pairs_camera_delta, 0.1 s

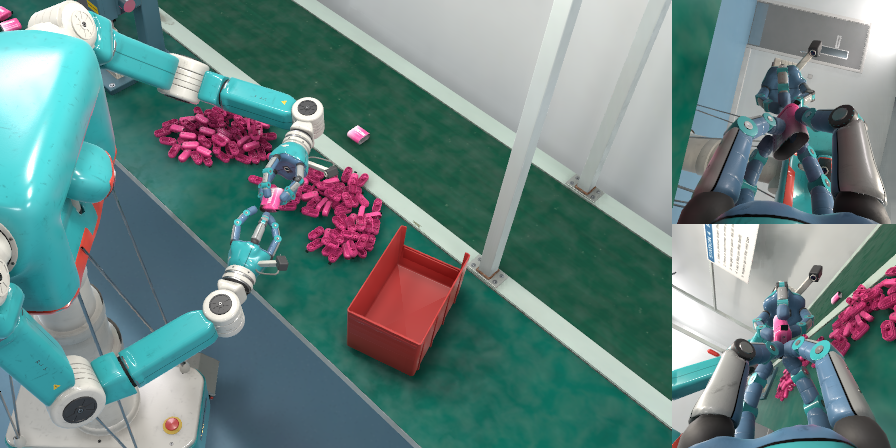R -138 -9 1585, 30 -80 51, -25 45 85, 2, tips 0 -8 121, 8 0 121, 0 7 121, -26 0 127. L -122 -51 1613, -30 80 -52, 79 -10 -60, 31, tips 0 23 121, 7 0 120, 0 -21 122, -18 0 124. Camera 1376, 3 -63 -77

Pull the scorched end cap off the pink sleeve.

R: position x=-1 y=+2 z=-1 rotation rx=-1.1 ry=+2.9 rz=-1.8 grip=+10 thumb thumb_x=+0 thumb_y=-5 thumb_z=+3 index index_x=+5 index_y=+0 index_z=+2 middle middle_x=+0 middle_y=+6 middle_z=+3 ring ring_x=+14 ring_y=+0 ring_z=-4 | L: position x=+0 y=+0 z=+0 grip=-15 thumb thumb_x=+0 thumb_y=-19 thumb_z=-9 index index_x=-23 index_y=+0 index_z=-17 middle middle_x=+0 middle_y=+28 middle_z=-17 ring ring_x=+34 ring_y=+0 ring_z=-23
